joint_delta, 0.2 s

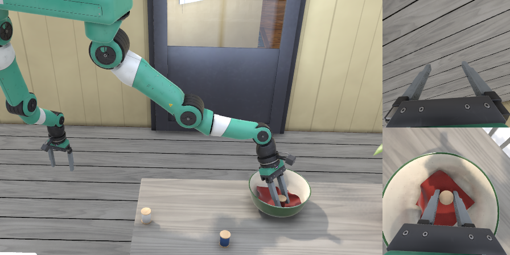R joints 76 43 38 159 61 49, 54 -749 635, -22 -42 -88, -88 47 0, 33. L joints 0 5 48 0 -53 0, 229 199 406, 0 0 -100, 0 100 0, 80. Torso joints 120. Base. Camera -1071 -772 1644, 80 24 -56, 30 -95 2

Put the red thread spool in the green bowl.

R499503488498492504511 B500500500
